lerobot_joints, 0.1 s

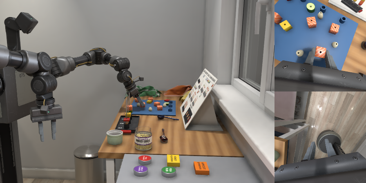R joints 125 41 -115 134 -72 18 45, 400 -267 102, 0 0 -100, -71 -71 0, 32. L joints 117 71 -123 110 -65 -23 -29, 534 543 45, 48 24 -85, 44 -90 0, 31. Torso joints 656. Base. Camera 1056 -1172 511, -30 93 -21, 95 31 0
{"right_j1.pos": 124.9, "right_j2.pos": 41.3, "right_j3.pos": -114.6, "right_j4.pos": 134.4, "right_j5.pos": -71.7, "right_j6.pos": 18.1, "right_j7.pos": 45.4, "right_grip.pos": 29, "left_j1.pos": 116.7, "left_j2.pos": 70.7, "left_j3.pos": -122.9, "left_j4.pos": 109.7, "left_j5.pos": -65.1, "left_j6.pos": -23.1, "left_j7.pos": -29.0, "left_grip.pos": 28, "t1.pos": 656.2, "forward.pos": 0.0, "left.pos": 0.0, "turn_left.pos": 0.0}

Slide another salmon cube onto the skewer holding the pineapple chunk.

{"right_j1.pos": 124.9, "right_j2.pos": 41.4, "right_j3.pos": -114.7, "right_j4.pos": 134.3, "right_j5.pos": -71.7, "right_j6.pos": 18.0, "right_j7.pos": 45.3, "right_grip.pos": 29, "left_j1.pos": 119.4, "left_j2.pos": 66.9, "left_j3.pos": -120.4, "left_j4.pos": 113.9, "left_j5.pos": -71.4, "left_j6.pos": -21.1, "left_j7.pos": -21.7, "left_grip.pos": 24, "t1.pos": 656.2, "forward.pos": 0.0, "left.pos": 0.0, "turn_left.pos": 0.0}
